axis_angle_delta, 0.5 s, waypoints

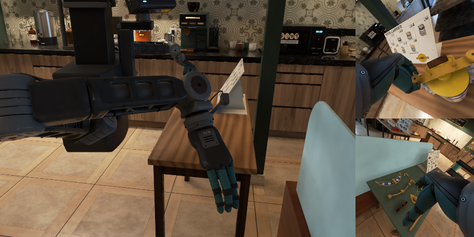R 362 -445 1054, 14 5 -99, 26 -96 -1, 96, tips 15 -12 123, 21 106 124, 4 106 125, -13 107 122. L 347 749 976, 0 0 -100, -87 -49 0, 21, tips 16 -30 124, 23 -67 125, 6 -66 125, -10 -41 58. Base. Camera 262 -990 1438, 1 93 -38, 100 -1 0

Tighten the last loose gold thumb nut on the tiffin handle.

right position: 0.0 0.0 0.0; rotation: -0.70 0.68 0.24 0.1
left position: 0.1 0.0 0.0; rotation: 0.00 0.01 -1.00 51.4; gripper: 0.6; thumb: 0.0 -0.8 -0.2; index: -0.1 0.6 -0.1; middle: 0.0 0.6 -0.2; ring: -0.1 -0.2 -0.2
base: 0.0 0.0 0.0
